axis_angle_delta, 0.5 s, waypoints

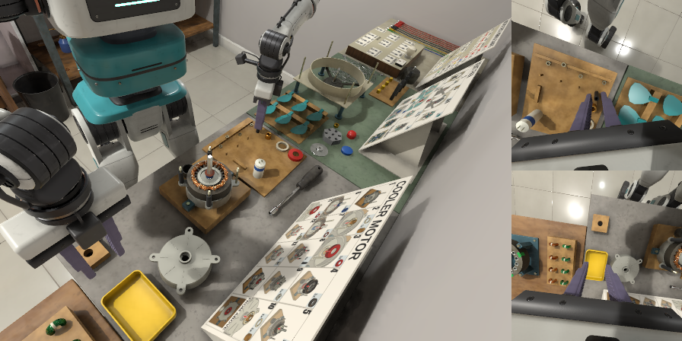R 551 -281 170, 0 0 -100, -20 98 0, 40. L 320 265 43, 0 0 -100, -63 77 0, 22. Base. Camera 815 -254 654, -43 48 -76, 62 77 13

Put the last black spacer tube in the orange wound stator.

right position: 0.0 0.0 0.0
left position: 0.0 0.0 1.2; gripper: 0.7
base: 0.0 0.0 0.0
